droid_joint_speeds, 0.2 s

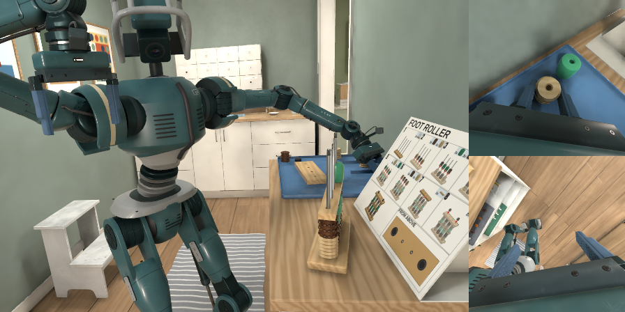R joints 17 119 19 123 -45 102 -141, 259 -326 345, 0 0 -100, 0 -100 0, 110. L joints 88 83 -118 70 -29 29 -68, 506 586 33, 71 -19 -68, -26 -97 0, 40. Torso joints 407. Base. Camera 841 -560 408, -66 71 -25, 74 67 -7

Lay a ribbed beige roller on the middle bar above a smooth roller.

[0.01, -0.01, 0.00, 0.00, 0.00, 0.01, 0.00, 0.00, 0.20, 0.09, 0.00, 0.10, -0.36, 0.08, 0.31, 0.72, 0.000, 0.000, 0.000, 0.00]
